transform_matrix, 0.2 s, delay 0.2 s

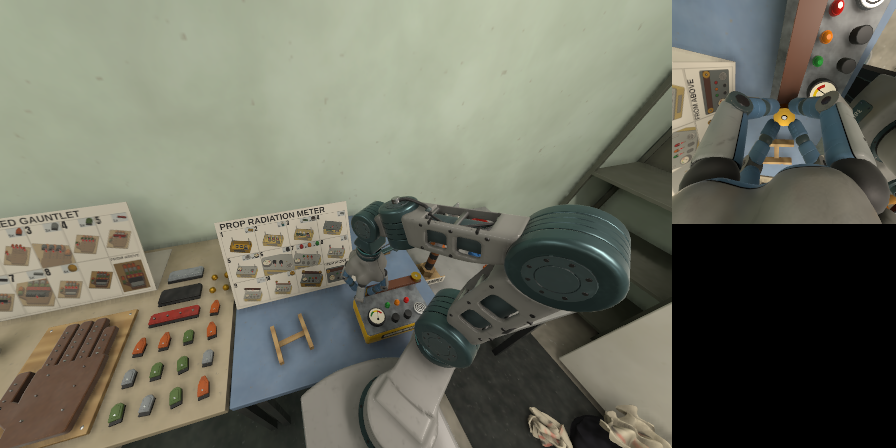R 343 -24 143, 0 0 -100, -86 52 0, 24, tips 0 -21 157, 22 0 157, 0 22 157, -21 0 157. Base. Camera 21 142 724, 71 -19 -68, -25 -97 0
matrix: -0.516 -0.857 -0.003 0.343 -0.857 0.516 0.002 -0.024 0.000 0.004 -1.000 0.143; gripper: 0.024; thumb: 0.000 -0.021 0.157; index: 0.022 0.000 0.157; middle: 0.000 0.022 0.157; ring: -0.021 0.000 0.157
base: 0.000 0.000 0.000

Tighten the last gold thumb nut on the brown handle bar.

matrix: -0.885 -0.465 -0.002 0.343 -0.465 0.885 0.004 -0.024 0.000 0.004 -1.000 0.144; gripper: 0.009; thumb: 0.000 -0.013 0.154; index: 0.011 0.000 0.152; middle: 0.000 0.011 0.152; ring: -0.010 0.000 0.152
